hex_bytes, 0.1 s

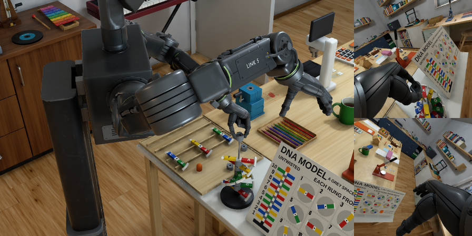R 271 659 936, 0 100 0, 98 0 18, 81, tips 13 -10 103, 18 89 104, 3 89 105, -11 90 102, -24 88 86. L 172 985 1268, 3 95 -32, -100 0 -8, 12, tips 13 -22 104, 13 -54 106, 6 -38 53, -9 -35 47, -18 -35 43. Base. Camera 1266, -2 58 81, 100 4 0

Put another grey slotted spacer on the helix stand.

800800800800800800000800800800800800800800800800800800800800800800800800800800800800FFF800800800800800800800800800800800800800800800800800800
